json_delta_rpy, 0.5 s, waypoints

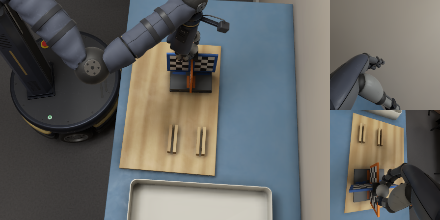R 529 -340 194, 30 29 -91, -64 -64 -42, 24, tips 15 26 124, 24 66 125, 6 66 125, -10 43 56, -22 42 51. L 553 89 355, 46 -88 11, -89 -46 2, 96, tips 15 12 123, 21 -106 124, 4 -106 125, -13 -107 122, -28 -104 102. Camera 369 -984 1375, 4 36 -93, 99 -15 -2

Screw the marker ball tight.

{"right": {"position": {"x": -0.1, "y": -0.4, "z": -0.4}, "rotation": {"roll": 0.0, "pitch": 0.0, "yaw": 16.0}, "grip": 0.36, "thumb": {"thumb_x": 0.1, "thumb_y": -5.8, "thumb_z": 0.2}, "index": {"index_x": 0.0, "index_y": 5.3, "index_z": 0.1}, "middle": {"middle_x": 0.0, "middle_y": 6.2, "middle_z": 0.2}, "ring": {"ring_x": -0.4, "ring_y": -0.5, "ring_z": -0.2}, "little": {"little_x": 0.4, "little_y": 0.0, "little_z": -0.1}}, "left": {"position": {"x": -0.9, "y": 0.3, "z": 0.5}}}
